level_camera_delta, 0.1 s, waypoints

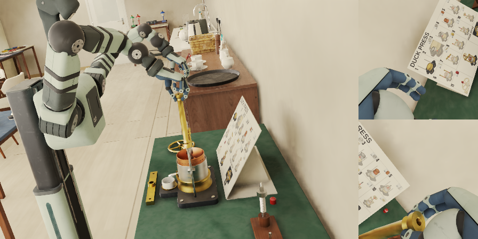R -53 337 1127, 6 100 -3, 100 -6 -2, 13, tips 13 27 104, 20 53 105, 5 50 105, -8 36 47. L -53 377 1605, 0 100 0, -90 0 43, 39, tips 12 -14 104, 20 -65 106, 5 -65 105, -9 -34 56. Base. Camera 759, -5 34 94, 99 15 0

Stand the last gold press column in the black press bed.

R499528503500500500488t501512496i498491497m500496498r500499500 L500500500500500500501t500500500m500500500r500500500 B500500500
